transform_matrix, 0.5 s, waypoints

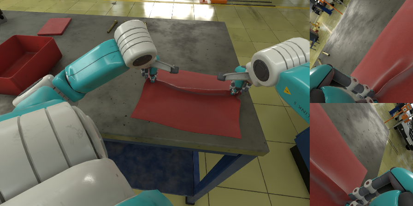R 419 160 918, 1 0 -100, 77 64 0, 0, tips 11 23 81, 14 31 82, 3 30 83, -8 28 80, -18 30 72. L 287 322 918, 1 0 -100, -78 -63 -1, 0, tips 11 -23 83, 14 -32 83, 5 -32 82, -8 -29 80, -18 -30 73. Camera 92 63 1207, 39 50 -78, 79 -61 0
right matrix: -0.635 0.772 0.006 0.419 0.772 0.635 -0.001 0.160 -0.005 0.004 -1.000 0.918; gripper: 0.000; thumb: 0.011 0.023 0.081; index: 0.014 0.031 0.082; middle: 0.003 0.030 0.083; ring: -0.008 0.028 0.080; little: -0.018 0.030 0.072
left matrix: 0.630 -0.776 0.006 0.287 -0.776 -0.630 0.001 0.322 0.003 -0.005 -1.000 0.918; gripper: 0.000; thumb: 0.011 -0.023 0.083; index: 0.014 -0.032 0.083; middle: 0.005 -0.032 0.082; ring: -0.008 -0.029 0.080; little: -0.018 -0.030 0.073

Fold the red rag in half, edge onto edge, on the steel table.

right matrix: -0.600 0.798 0.058 0.421 0.800 0.600 0.022 0.159 -0.018 0.060 -0.998 0.925; thumb: 0.013 0.044 0.070; index: 0.013 0.018 0.076; middle: 0.004 0.022 0.078; ring: -0.008 0.029 0.081; little: -0.017 0.030 0.072
left matrix: 0.603 -0.796 0.058 0.298 -0.798 -0.602 0.024 0.324 0.016 -0.061 -0.998 0.926; thumb: 0.013 -0.051 0.068; index: 0.012 -0.016 0.075; middle: 0.003 -0.027 0.079; ring: -0.008 -0.029 0.081; little: -0.017 -0.030 0.073
